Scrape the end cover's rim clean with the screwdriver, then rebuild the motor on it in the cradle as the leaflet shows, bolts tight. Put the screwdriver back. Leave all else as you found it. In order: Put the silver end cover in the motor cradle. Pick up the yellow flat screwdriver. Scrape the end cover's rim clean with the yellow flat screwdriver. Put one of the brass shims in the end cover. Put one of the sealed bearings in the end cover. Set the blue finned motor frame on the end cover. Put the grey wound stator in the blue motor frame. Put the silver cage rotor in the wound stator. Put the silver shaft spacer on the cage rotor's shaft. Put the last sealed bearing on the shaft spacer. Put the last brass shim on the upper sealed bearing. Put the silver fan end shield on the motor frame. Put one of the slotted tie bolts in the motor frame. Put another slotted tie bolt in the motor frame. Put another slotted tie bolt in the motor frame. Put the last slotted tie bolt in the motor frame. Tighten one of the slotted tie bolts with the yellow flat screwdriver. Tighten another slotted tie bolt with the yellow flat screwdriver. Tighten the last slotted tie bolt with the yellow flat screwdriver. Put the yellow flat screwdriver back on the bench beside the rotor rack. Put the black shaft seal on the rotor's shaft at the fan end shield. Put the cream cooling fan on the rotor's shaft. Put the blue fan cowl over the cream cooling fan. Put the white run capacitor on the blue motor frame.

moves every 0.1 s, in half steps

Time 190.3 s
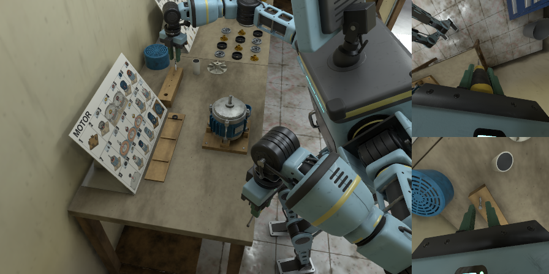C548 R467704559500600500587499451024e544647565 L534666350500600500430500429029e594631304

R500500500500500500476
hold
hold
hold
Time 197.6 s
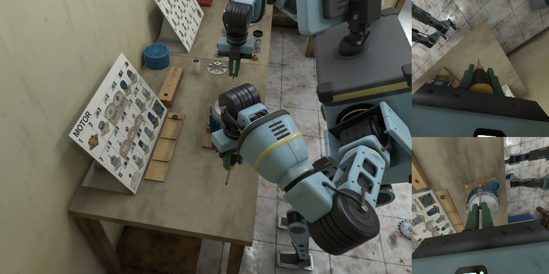C548 R526667482500600499599500483008e560619550 L520666383500600500413500450029e565631324

R500524511
R500522504
R500512500
hold
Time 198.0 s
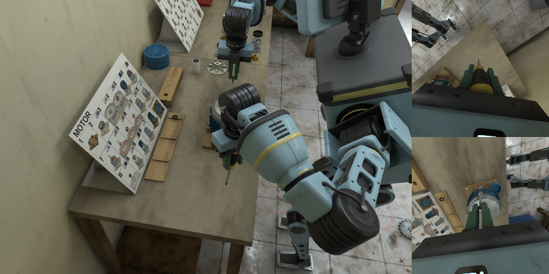C548 R526671483500600499599500483008e560621552 L520666383500600500413500450029e565631324

hold
hold
R500526500
R500552500
R500562500e493528509
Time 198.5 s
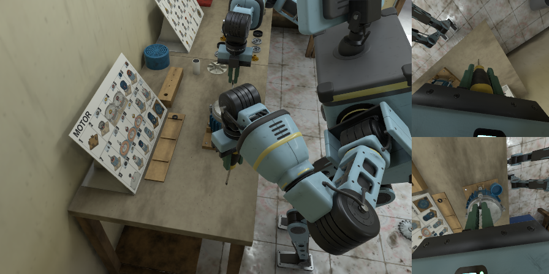C548 R526676483500600499599499483008e559624552 L520666383500600500413500450029e565631324

R500556500e493522503
R502542499e496518506
R503528501e497512503
R500514500e498506501
